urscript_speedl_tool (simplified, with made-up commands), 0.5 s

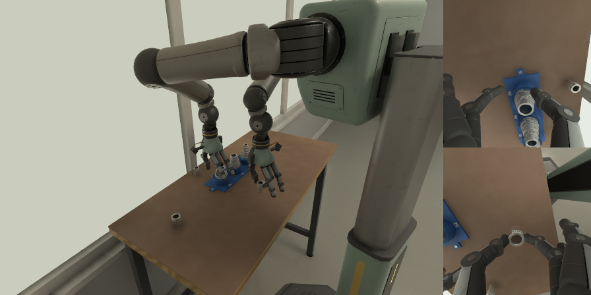R 119 536 788, 2 100 -1, 63 -2 -78, 22, tips 0 -22 144, 23 78 145, 0 18 146, -23 79 145. L -62 537 898, 1 100 -2, -64 2 77, 45, tips 0 32 145, 23 -102 129, 0 -30 147, -23 -101 130. Base. Camera 645, -2 44 90, 100 5 0

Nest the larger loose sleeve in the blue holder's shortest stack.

right: speedl(in_tool([0.070, -0.195, -0.041, 0.00, 0.00, 0.00]), a=5)
right: rq_move(240)
right: set_thumb([0.000, 0.000, 0.000])
right: set_index([0.000, 0.000, 0.000])
right: set_middle([0.000, 0.000, 0.000])
right: set_ring([0.000, 0.000, 0.000])
left: speedl(in_tool([0.220, -0.067, 0.031, 0.00, 0.00, 0.00]), a=5)
left: rq_move(162)
left: set_thumb([0.000, 0.000, 0.000])
left: set_index([0.000, 0.000, 0.000])
left: set_middle([0.000, 0.000, 0.000])
left: set_ring([0.000, 0.000, 0.000])
set_base([0.000, 0.000, 0.000])
